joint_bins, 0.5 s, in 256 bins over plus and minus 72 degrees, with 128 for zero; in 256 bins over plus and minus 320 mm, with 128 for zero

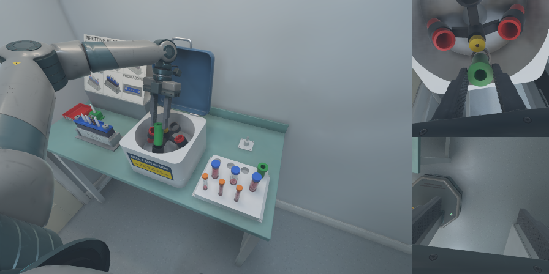R joints -5 121 25 115 -54 93 -146, 417 -436 480, 0 0 -100, 0 -100 0, 128. L joints 97 50 -103 85 109 -104 34, 558 382 231, -43 1 -90, -3 -100 0, 40. Torso joints 764. Base. Head 21 45. Camera 131 29 691, 66 25 -71, 35 -94 0

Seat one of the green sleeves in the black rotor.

128 128 128 128 128 128 128 255 126 129 128 131 127 130 129 70 128 128 128 128 128 128
